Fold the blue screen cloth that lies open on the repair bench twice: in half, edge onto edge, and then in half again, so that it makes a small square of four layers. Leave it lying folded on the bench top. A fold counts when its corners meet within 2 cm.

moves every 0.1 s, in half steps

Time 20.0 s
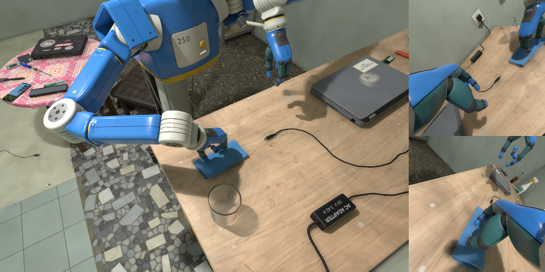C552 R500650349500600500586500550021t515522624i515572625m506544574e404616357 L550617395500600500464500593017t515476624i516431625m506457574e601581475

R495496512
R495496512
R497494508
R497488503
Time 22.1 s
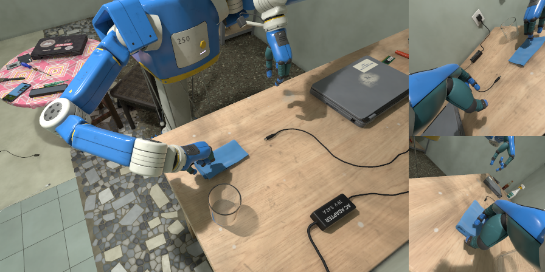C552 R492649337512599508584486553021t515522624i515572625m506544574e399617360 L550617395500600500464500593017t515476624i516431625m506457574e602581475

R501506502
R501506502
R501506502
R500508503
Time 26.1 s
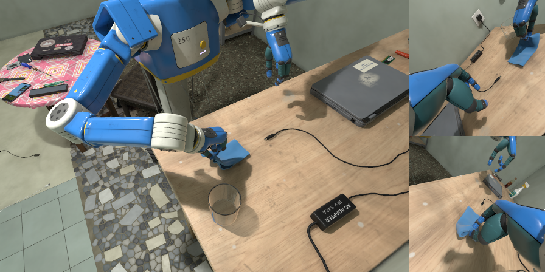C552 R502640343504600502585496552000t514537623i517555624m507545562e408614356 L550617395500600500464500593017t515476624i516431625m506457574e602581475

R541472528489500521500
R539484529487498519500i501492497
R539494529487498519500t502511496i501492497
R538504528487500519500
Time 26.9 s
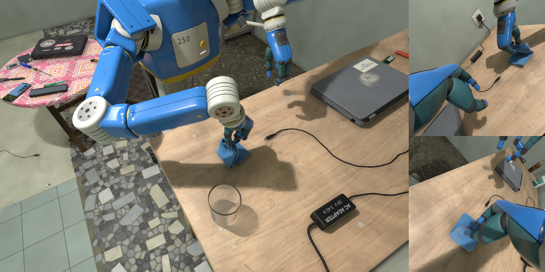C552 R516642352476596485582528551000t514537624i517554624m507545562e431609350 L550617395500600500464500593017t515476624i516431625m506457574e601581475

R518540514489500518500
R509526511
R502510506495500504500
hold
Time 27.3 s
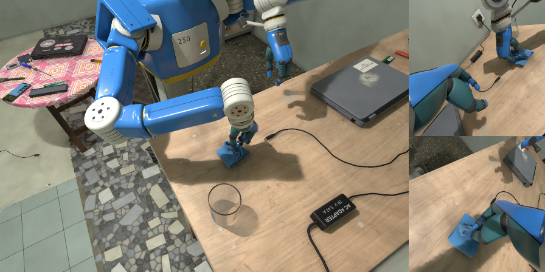C552 R518647353468593481579537549000t514537624i517554624m507545562e436609350 L550617395500600500464500593017t515476624i516431625m506457574e601581475

hold
R498496501
Rt502510497i501493498m500500501
Rt502504499i500499500m500500503
Rt501497500i499506501m500500506
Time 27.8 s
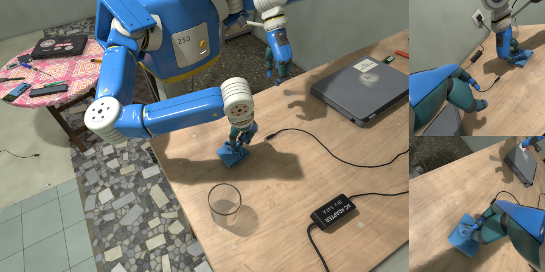C552 R518647353468593480579537549000t514537624i516554624m507545564e436609350 L550617395500600500464500593017t515476624i516431625m506457574e602581475

Rt501495501i499508502m500499506
Rt501494501i499507501
Rm500500503
R500496503t501494500i500506500
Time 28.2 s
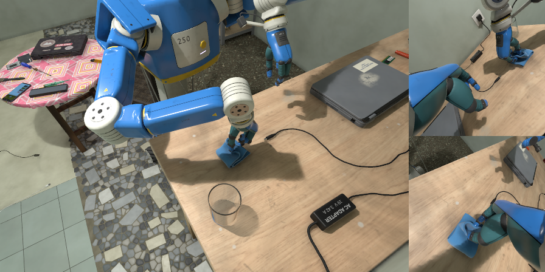C552 R518647353468593480579537549007t515531625i515562625m507544570e436609350 L550617395500600500464500593017t515476624i516431625m506457574e602581475

R503494503t500495500m499500502
R505486506t500493500i500507500m499500502
R509478508m500500502
R509468508505500493500t500497500m500500502
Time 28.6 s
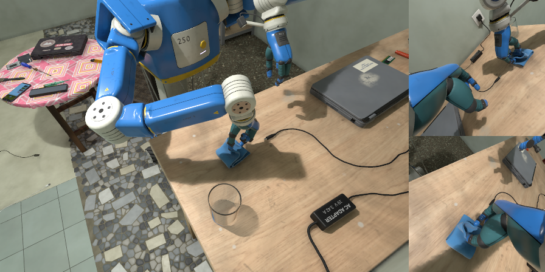C552 R519645354468593480579537549017t515524625i516570625m506544572e437608350 L550617395500600500464500593017t515476624i516431625m506457574e602581475

R505464506512500484500
R490468504517500474500m500499501e457504500
R473476503519500470500
R459490502520500469500
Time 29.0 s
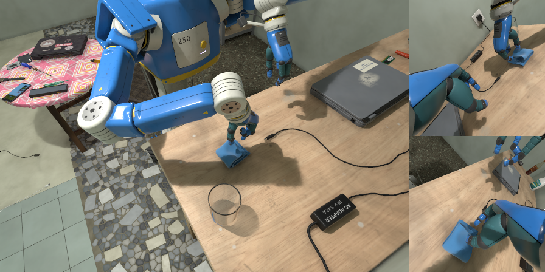C552 R519640355483598489583520552019t515523625i515571625m506544574e430609350 L550617395500600500464500593017t515476624i516431625m506457574e602581475

R456508504522500467500
R466524504517500474500
R481534503509500486500
R497536503
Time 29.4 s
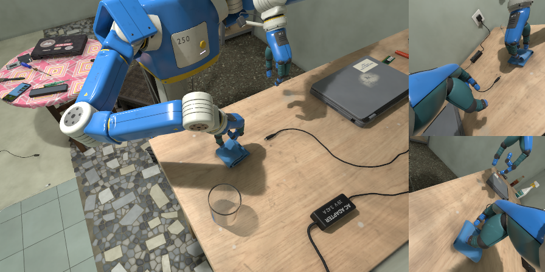C552 R513644356500600500585500553019t515523625i515571625m506543574e416616354 L549617395500600500464500593017t515476624i516431625m506457574e602581475

R503532503
R503522503
R500514503
hold
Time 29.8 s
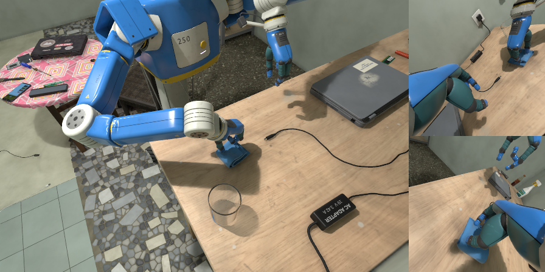C552 R513649356500600501585500553019t515523625i515571625m506543574e416619354 L550617395500600500464500593017t515476624i516431625m506457574e602581475

hold
R498500501
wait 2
R500490503499500498500
R500482503i499500500
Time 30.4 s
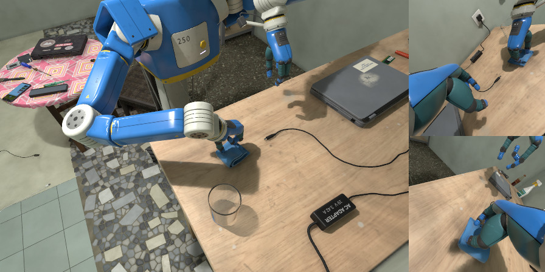C552 R513649356500600500585500553018t515523624i515571625m506543574e416619354 L550617395500600500464500593017t515476624i516431625m506457574e601581475

R501466504495500504500t500499500
R502454506494500508500t501496500i500503500
R507434508492500512500t500496500
R508424506491500514500t500495500i500505500
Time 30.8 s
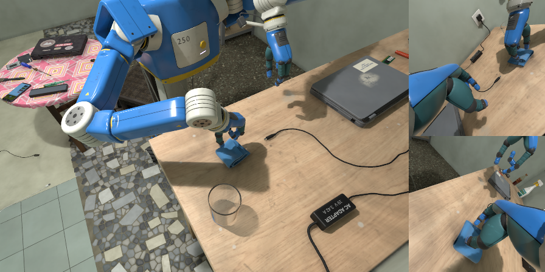C552 R513641357496600497585505553022t515520625i515573625m506543574e419614353 L550617395500600500464500593017t515476624i516431625m506457574e601581475

R509414508491500514500t500494500i500506500
R509416508491500514500
R508428509492500512500t500494500i500506500
R507442508495500510500
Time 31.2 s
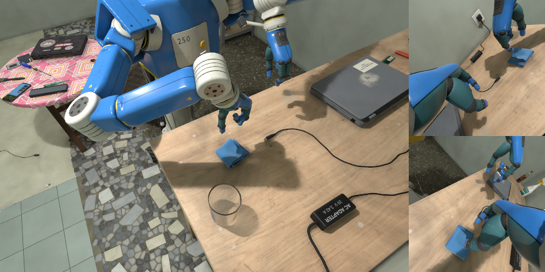C552 R515626357486599491584516552032t515514625i515579626m506543574e427604350 L550617395500600500464500593017t515476624i516431625m506457574e601581475

R505458506495500507500t500495500i500505500
R501468504
R500482503
hold
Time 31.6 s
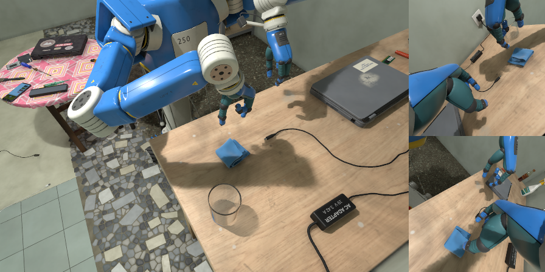C552 R516619358483598489583520552038t515510625i515584626m506543574e431600349 L550617395500600500464500593017t515476624i516431625m506457574e601581475

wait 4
R498498501
hold
hold
R502510493503502497500t500513500i500488500
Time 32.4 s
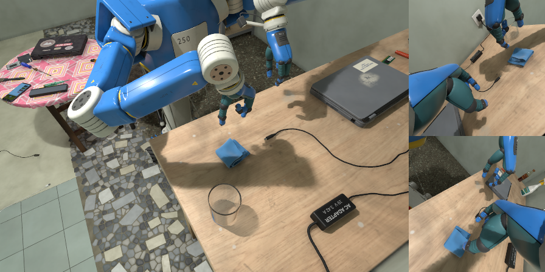C552 R516619358483598489583520552038t515510625i515583626m506543574e431600349 L550617395500600500464500593017t515476624i516431625m506457574e601581475

R505524485506502492500
R509542476509502486500t500512500i500488500
R507554475511500482500t500510500
R506560479511500482500t500503500i500494500e473544508
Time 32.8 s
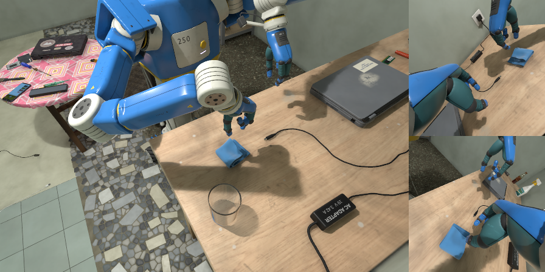C552 R518629353493600496585508552016t515525625i515570626m506543574e428606350 L550617395500600500464500593017t515476624i516431625m506457574e602581475

R504562483511502482500t500504500i500495500
R504564489510502484500t500503499i500496499
R502564493508502485500t501508498i501492498m500500498
R499556496508500488500t500501500i500499500m500500501
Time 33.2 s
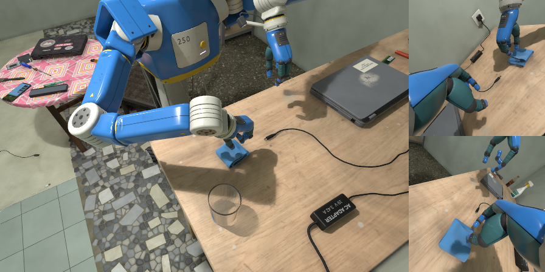C552 R519642351503600502586496551007t515531624i516563624m506543573e422616352 L550617395500600500464500593017t515476624i516431625m506457574e601581475

R499544498505500490500m500500501
R498530501503500495500
R500520503
R500512503
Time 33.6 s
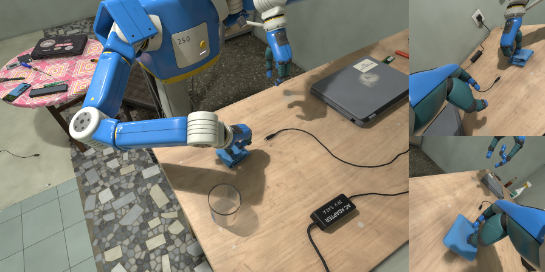C552 R519648351507600505586492551011t515528625i515565625m506543574e420621354 L550617395500600500464500593017t515476624i516431625m506457574e601581475

R500510503
hold
hold
hold
R498498501500500497500t500504499i500497499
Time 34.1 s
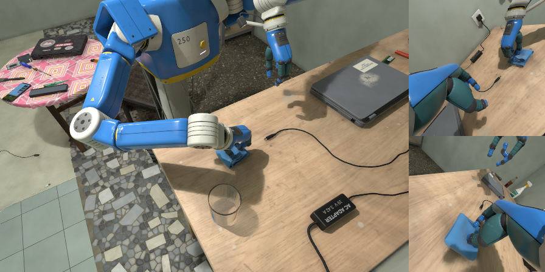C552 R519649351507600505586492551011t515528625i515565625m506543574e420621354 L550617395500600500464500593017t515476624i516431625m506457574e601581475

R494500500502500496500t501509498i501492498m500500498
R494502500502500496500t501513497i501488497m500500497
R494502500502500496500t501511497i501490497m500500497
R494500500502500496500t501508498i501493498m500500497
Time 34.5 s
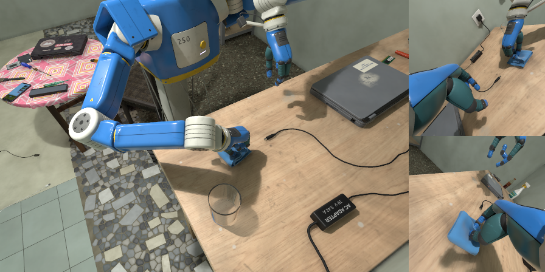C552 R518650351509599506585489551000t516538622i516555623m506543571e418622355 L550617395500600500464500593017t515476624i516431625m506457574e601581475

R494498500502500496500t501506498m500500497
R496498498502500496500i501495498m500500497
R496498498t501507498i501494498m500500497
Rm500500497
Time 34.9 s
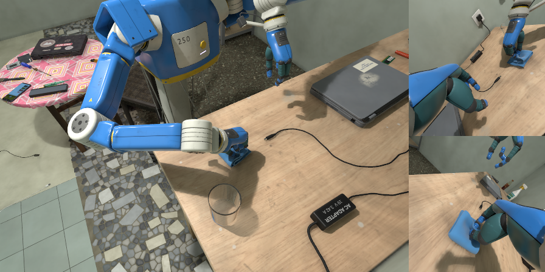C552 R517650350512599507585486551000t516539622i517555623m507543568e417623356 L550617395500600500464500593017t515476624i516431625m506457574e601581475

Rm500500497
R498498501i501493498m500500497
hold
R501492504495500507500m500501498
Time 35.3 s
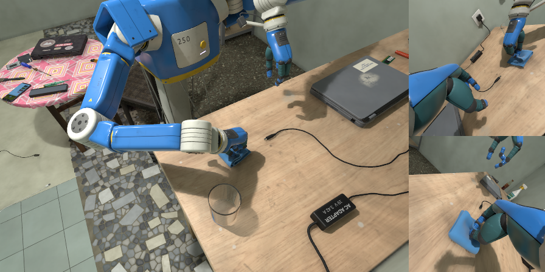C552 R517650350512599507585486551000t516539623i517555624m507544564e417623356 L550617395500600500464500593017t515476624i516431625m506457574e601581475

R505486506491500514500t500507498i501493498
R509484508487500519500m500501499
R512486511487500522500t500508498
R513490512489500521500t500509497i501492497
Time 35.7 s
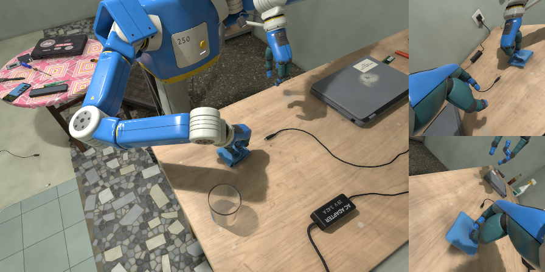C552 R518648351500600500586500551000t516538623i517555624m507545563e422618353 L550617395500600500464500593017t515476624i516431625m506457574e601581475

R512492514489500518500
R507496508492500512500t501509497
hold
hold
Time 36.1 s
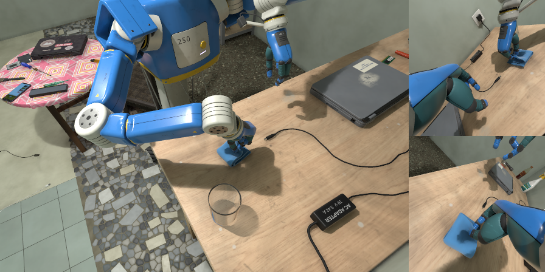C552 R520647352491599495585511551000t516539623i516555624m507545563e427616352 L550617395500600500464500593017t515476624i516431625m506457574e601581475

hold
L499512490495498507500t500498500i500502500
L500528479490494516500t500493499i500507499m500500499
L498544467487492525500t500497499i500503499m500499500
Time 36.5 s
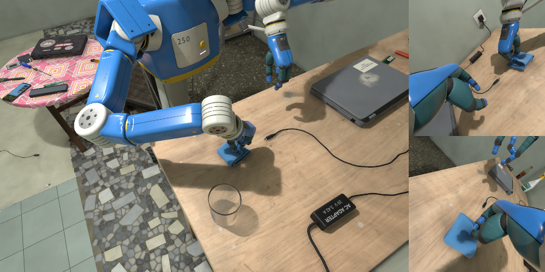C552 R520647352491599495585510551000t516539623i516555624m507545563e427616352 L549621392493600496461501592012t515472624i516435625m506457573e602584476

L496552459484490530500t501491498i501508498m500500498
L490558455481490533500t500499500i500501500m500500501
L486556454481488533500t500494499i500506499m500500499
L482554455481488533500t499504501i499495501m500500501
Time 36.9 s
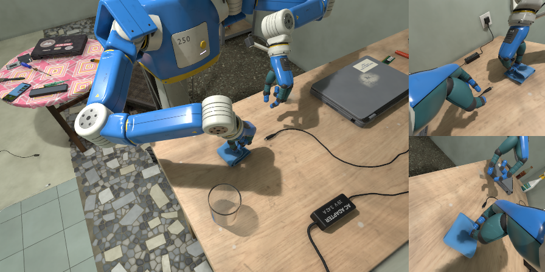C552 R520647352491599495585510551000t516539623i516555624m507545563e426616352 L546632382472595484454502589005t516468623i516439624m506456573e603596476

L479552455481488533500m500500501
L476550457481490533500
L474546459481490533500
L471544461479488534500e483572496
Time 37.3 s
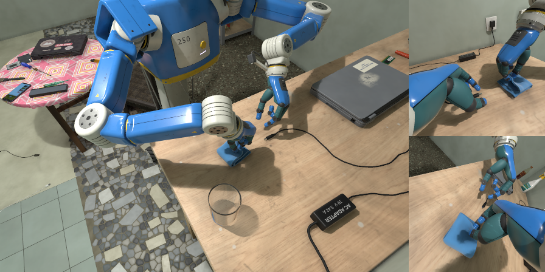C552 R520647352491599495585510551000t516539623i516555624m507545563e426616352 L541642373453583470448501585012t515472624i515434625m506456574e601611475

L470542463479488534500e478576496
L470540465481488533500
L468538467482490531500
L465534469487492522500
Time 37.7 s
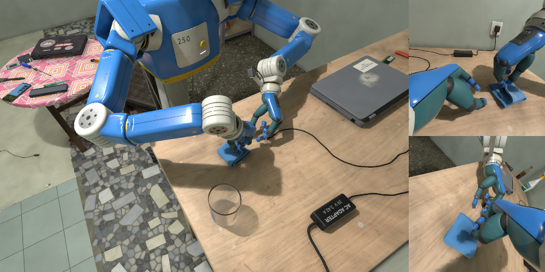C552 R520647352491599495585510551000t516539623i516555624m507545563e426616352 L534650365439567457441499581012t515472624i515434625m506456574e596626475

L464528471494496511500
L469518477
L477506483
L489500494
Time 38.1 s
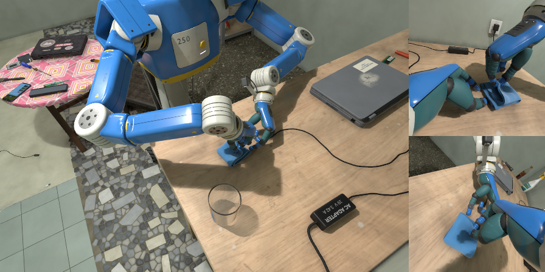C552 R520647352491599495585510551000t516539623i516555624m507545563e426616352 L529653360438564455441498580012t515472624i515434625m506456574e591634470

hold
hold
hold
L498496501t500501500
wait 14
R501496504502500496500
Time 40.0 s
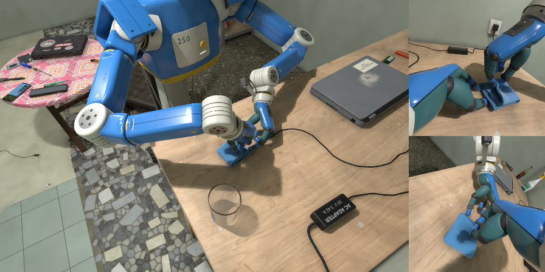C552 R520647352491599495585510551000t516539623i516555624m507545563e426616352 L528653360438564455441498580013t515473624i515434625m506456574e591634470

R504496507505500490500
R505498506506498489500
R504498507508498488500
R507498508508498488500
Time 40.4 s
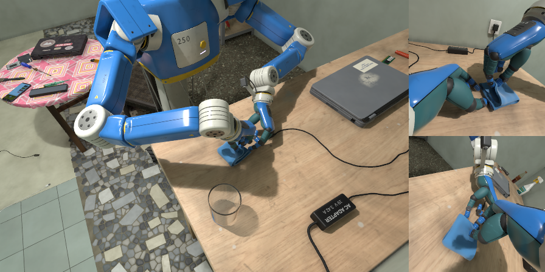C552 R521647353498600499585502552000t516539623i516555624m507545563e425618353 L528653360438564455441498580013t515473624i515434625m506456574e591634470

R505498506506500489500
R505498506506498489500
R504496505505500490500
R501498504
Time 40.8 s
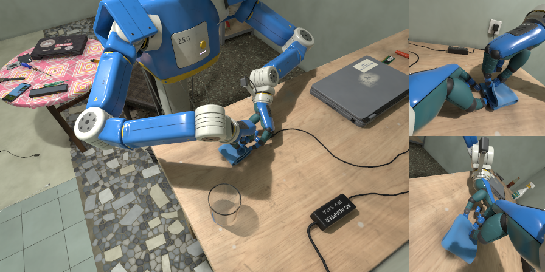C552 R522647354506600503585494552000t516539623i516555624m507545563e423621354 L528653360438564455441498580013t515473624i515434625m506456574e591634470

hold
hold
hold
R503496503
R504496505
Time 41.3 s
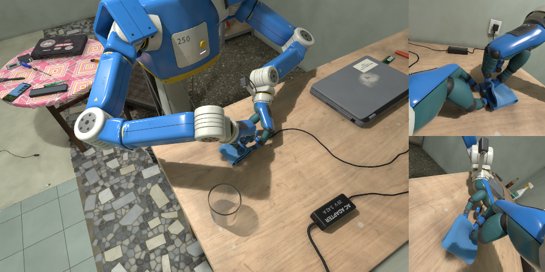C552 R523647354506600503585493552000t516539623i516555624m507545563e423621354 L528653360438564455440498580013t515473624i515434625m506456574e591634470

R505498506500498500500
R505498506 L503496503
R505496506498498504500t500505498i501495498m500500502 L515492514
R504496505495500507500t500496500i500504500m500500504 L528482526499500498500
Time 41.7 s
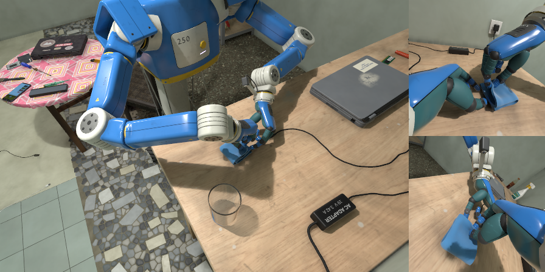C552 R524647354505600503584495553000t516539623i516555624m507545564e425621353 L530653361438565455440498580013t515473624i515434625m506456574e592634471

R507496508494500511500t500489501i499511501m500498508 L540470537502504490500e532454533
R509496511492500512500m499499509 L547458544505506482500e541428531
R512492511492500512500t500489501i499511501 L547448547509508476500
R512488511492500512500t499493501m500500502 L542444548510508475500
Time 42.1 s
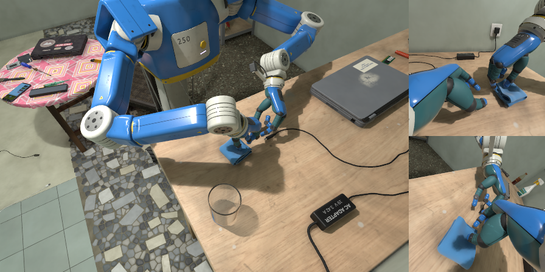C552 R525647356496600498585504553014t516527624i516568625m506543573e429618352 L539645370445573460444503583013t515473624i515434625m506456574e599622478

R509478511492500512500m500500501 L538442546510510475500
R506468510494500508500m500500501 L536444543510510475500
R495458510495500504500t500499500 L530450537508508479500
R481452509 L521460530507506483500
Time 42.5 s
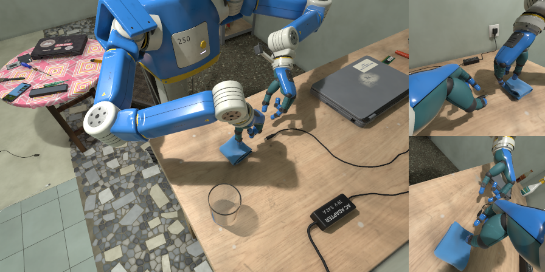C552 R526641357491599494584510553018t515524625i515570625m506543574e433614351 L547635378455583467449506586013t515473624i515434625m506456574e603607483

R464454502502500499500e470478497 L512472519505506488500
R456464496505500493500e459482499 L508482512504504489500
R459476496505500493500e454496503
R469486501503500495500e469502504 L500496503
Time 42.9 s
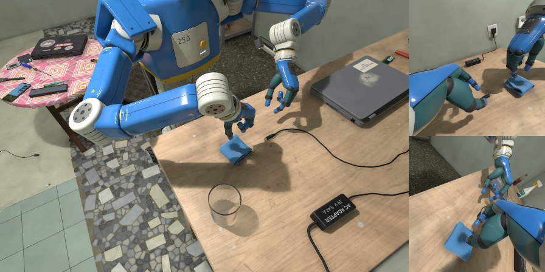C552 R518634357495600496585506553018t515523625i515570625m506543574e426610351 L548633380460586470452508587013t515473624i515434625m506456574e604602485

R481492503
hold
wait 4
L498498501
hold
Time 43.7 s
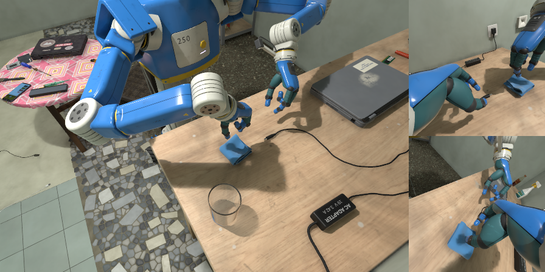C552 R517634357495600497585506553018t515523625i515570625m506543574e423611351 L549633380460586470452507587013t515473624i515434625m506456574e604602485

L498498501
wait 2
R511504491494500511500
R520514480487500522500
R529528472483500529500
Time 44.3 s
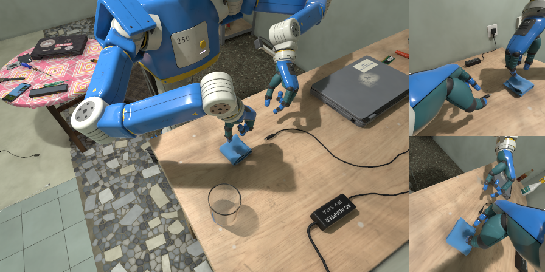C552 R519636354486599492584516553018t515523625i515570625m506543574e428609350 L548633380460586470452508587013t515473624i515434625m506456574e604602485

R529540472481500527500
R521540479487500519500
R509536489492500509500
R502528496495500504500
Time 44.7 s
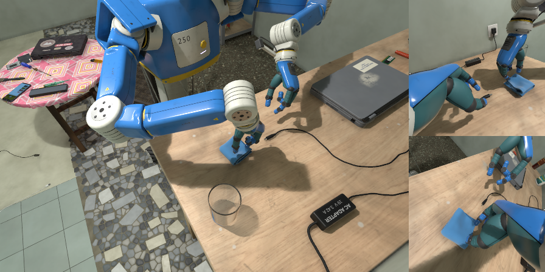C552 R522644350474595485581530551018t515523625i515570625m506543574e438608350 L549633380459586470452507587013t515473624i515434625m506456574e604602485

R497522500
R498514501
R498510501 L498498501
hold
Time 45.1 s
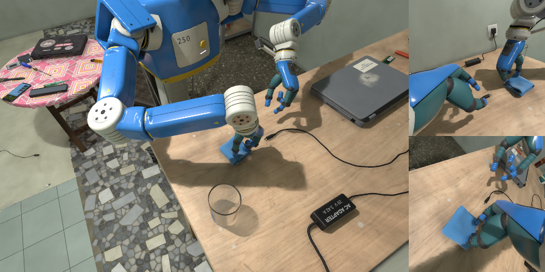C552 R522648350474595484581531551018t515523625i515570625m506543574e438610350 L549633380460586470452508587013t515473624i515434625m506456574e604602485

R498500501
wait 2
R498486501i499501501 Lt500503500i500497500
R498472501t500496500i499505501 Lt500506500i500494500
R497454503502500496500
